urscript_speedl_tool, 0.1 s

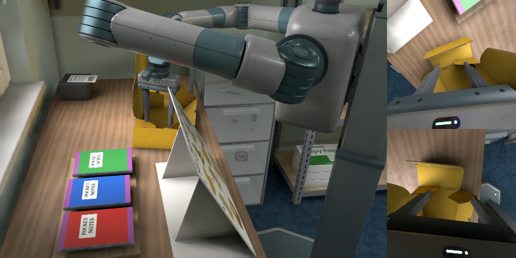R -57 629 1398, 5 99 -11, 99 -6 -9, 123. L -101 633 1155, -2 100 1, -97 -2 25, 73. Base. Camera 1492, 1 50 87, 100 -3 0

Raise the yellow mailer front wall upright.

speedl(in_tool([-0.011, 0.026, 0.004, 0.00, -0.01, 0.07]), a=5) # right
rq_move(12) # right
speedl(in_tool([0.000, 0.000, 0.000, 0.00, 0.00, 0.11]), a=5) # left
rq_move(108) # left
set_base([0.000, 0.000, 0.00])
